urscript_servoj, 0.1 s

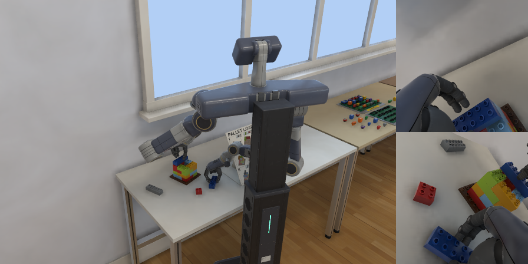R joints 3 -4 -49 91 9 -53 -19, 300 100 802, 0 0 -100, 48 88 0, 26, tips 15 25 124, 23 66 125, 7 66 125, -10 43 56, -22 42 51. L joints 65 53 -112 108 11 -84 93, 442 249 900, 2 -1 -100, -81 -59 -1, 34, tips 14 -22 124, 24 -71 126, 6 -71 125, -10 -43 56, -22 -42 51. Torso joints 674. Base. Camera -1215 609 1917, 86 -24 -46, -28 -96 -1
servoj([0.0446, -0.0611, -0.8482, 1.5871, 0.1533, -0.9249, -0.3356]) # right
rq_move(187) # right
set_thumb([0.015, 0.025, 0.124]) # right
set_index([0.023, 0.066, 0.125]) # right
set_middle([0.007, 0.066, 0.125]) # right
set_ring([-0.010, 0.043, 0.056]) # right
set_little([-0.022, 0.042, 0.051]) # right
servoj([1.1413, 0.9334, -1.9558, 1.8921, 0.1836, -1.4664, 1.6204]) # left
rq_move(164) # left
set_thumb([0.014, -0.022, 0.124]) # left
set_index([0.024, -0.071, 0.126]) # left
set_middle([0.006, -0.071, 0.125]) # left
set_ring([-0.010, -0.043, 0.056]) # left
set_little([-0.022, -0.042, 0.051]) # left
set_torso([0.674])
set_base([0.000, 0.000, 0.0000])

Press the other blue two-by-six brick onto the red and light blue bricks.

servoj([0.0444, -0.0610, -0.8485, 1.5835, 0.1532, -0.9218, -0.3356]) # right
rq_move(226) # right
set_thumb([0.018, 0.058, 0.112]) # right
set_index([0.022, 0.051, 0.120]) # right
set_middle([0.006, 0.049, 0.118]) # right
set_ring([-0.011, 0.042, 0.056]) # right
set_little([-0.021, 0.042, 0.051]) # right
servoj([1.1258, 0.9616, -1.9178, 1.8951, 0.2300, -1.4785, 1.6001]) # left
rq_move(113) # left
set_thumb([0.015, -0.012, 0.124]) # left
set_index([0.024, -0.081, 0.126]) # left
set_middle([0.006, -0.081, 0.125]) # left
set_ring([-0.010, -0.041, 0.060]) # left
set_little([-0.022, -0.040, 0.055]) # left
set_torso([0.675])
set_base([0.000, 0.000, -0.0003])
